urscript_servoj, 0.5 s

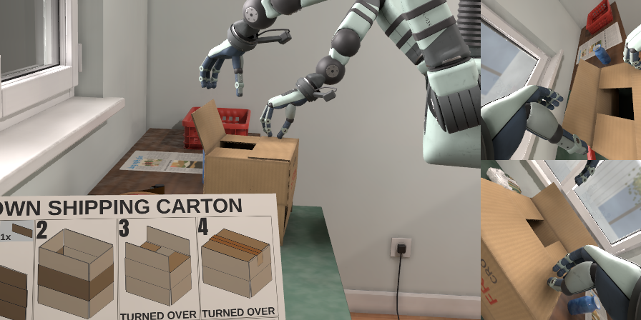R joints 138 16 54 125 47 21 -1, 477 -22 968, 17 5 -98, 95 27 18, 11, tips 13 27 105, 17 51 106, 4 51 105, -10 52 102. L joints 159 1 -8 96 -31 -23 -18, 561 158 1092, 8 -6 -100, -83 55 -10, 76, tips 12 10 103, 18 -79 105, 3 -78 105, -10 -80 102. Torso joints 671. Base. Camera 172 1653 1274, 22 -95 -22, -97 -23 4
servoj([2.4018, 0.2761, 0.9508, 2.1807, 0.8163, 0.3596, -0.0216]) # right
rq_move(219) # right
set_thumb([0.013, 0.027, 0.105]) # right
set_index([0.017, 0.051, 0.106]) # right
set_middle([0.004, 0.051, 0.105]) # right
set_ring([-0.010, 0.052, 0.102]) # right
servoj([2.7664, 0.0119, -0.1406, 1.6830, -0.5394, -0.4080, -0.3119]) # left
rq_move(15) # left
set_thumb([0.012, 0.010, 0.103]) # left
set_index([0.018, -0.079, 0.105]) # left
set_middle([0.003, -0.078, 0.105]) # left
set_ring([-0.010, -0.080, 0.102]) # left
set_torso([0.671])
set_base([0.000, 0.000, 0.0000])

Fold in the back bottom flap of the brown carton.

servoj([2.3957, 0.2724, 0.9470, 2.1849, 0.8164, 0.3674, -0.0201]) # right
rq_move(205) # right
set_thumb([0.011, 0.023, 0.106]) # right
set_ring([-0.010, 0.051, 0.102]) # right
servoj([2.6773, -0.1301, -0.1145, 1.6293, -0.2316, -0.2613, 0.0581]) # left
rq_move(113) # left
set_thumb([0.012, -0.007, 0.104]) # left
set_index([0.018, -0.065, 0.105]) # left
set_middle([0.003, -0.063, 0.105]) # left
set_ring([-0.010, -0.065, 0.102]) # left
set_base([0.000, 0.000, 0.0003])
